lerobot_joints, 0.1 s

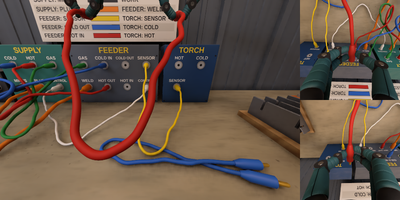R joints 126 50 -87 91 106 -84 -26, 510 -64 296, 26 1 -97, -4 100 0, 12, tips 0 -15 144, 12 15 146, -12 14 146. L joints 128 62 -93 96 108 -82 -32, 511 143 301, 26 0 -96, 1 100 0, 12, tips 0 20 144, 12 -10 146, -12 -9 146. Torso joints 473. Base. Head 0 23. Camera 201 0 211, 92 0 -39, 0 -100 0
{"right_j1.pos": 125.9, "right_j2.pos": 50.0, "right_j3.pos": -87.4, "right_j4.pos": 90.5, "right_j5.pos": 106.1, "right_j6.pos": -83.7, "right_j7.pos": -26.0, "right_grip.pos": 10, "right_thumb_x.pos": 0.0, "right_thumb_y.pos": -14.7, "right_thumb_z.pos": 144.1, "right_index_x.pos": 11.5, "right_index_y.pos": 14.8, "right_index_z.pos": 146.1, "right_middle_x.pos": -11.5, "right_middle_y.pos": 14.0, "right_middle_z.pos": 145.9, "left_j1.pos": 127.9, "left_j2.pos": 61.6, "left_j3.pos": -92.8, "left_j4.pos": 96.0, "left_j5.pos": 107.8, "left_j6.pos": -81.7, "left_j7.pos": -31.6, "left_grip.pos": 9, "left_thumb_x.pos": 0.0, "left_thumb_y.pos": 19.7, "left_thumb_z.pos": 144.5, "left_index_x.pos": 11.5, "left_index_y.pos": -9.5, "left_index_z.pos": 146.3, "left_middle_x.pos": -11.5, "left_middle_y.pos": -8.6, "left_middle_z.pos": 145.8, "t1.pos": 473.1, "forward.pos": 0.0, "left.pos": 0.0, "turn_left.pos": 0.0, "pan.pos": 0.1, "tilt.pos": 22.8}

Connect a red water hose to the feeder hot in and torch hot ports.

{"right_j1.pos": 126.0, "right_j2.pos": 49.9, "right_j3.pos": -87.3, "right_j4.pos": 90.5, "right_j5.pos": 106.1, "right_j6.pos": -83.8, "right_j7.pos": -26.0, "right_grip.pos": 0, "right_thumb_x.pos": 0.0, "right_thumb_y.pos": 5.7, "right_thumb_z.pos": 133.8, "right_index_x.pos": 11.5, "right_index_y.pos": -4.3, "right_index_z.pos": 137.1, "right_middle_x.pos": -11.5, "right_middle_y.pos": -2.1, "right_middle_z.pos": 138.9, "left_j1.pos": 127.9, "left_j2.pos": 61.6, "left_j3.pos": -92.8, "left_j4.pos": 96.1, "left_j5.pos": 107.9, "left_j6.pos": -81.7, "left_j7.pos": -31.7, "left_grip.pos": 0, "left_thumb_x.pos": 0.0, "left_thumb_y.pos": -3.5, "left_thumb_z.pos": 134.4, "left_index_x.pos": 11.5, "left_index_y.pos": 7.8, "left_index_z.pos": 138.0, "left_middle_x.pos": -11.5, "left_middle_y.pos": 7.6, "left_middle_z.pos": 138.6, "t1.pos": 473.2, "forward.pos": 19.7, "left.pos": -27.2, "turn_left.pos": 0.0, "pan.pos": 0.1, "tilt.pos": 22.8}
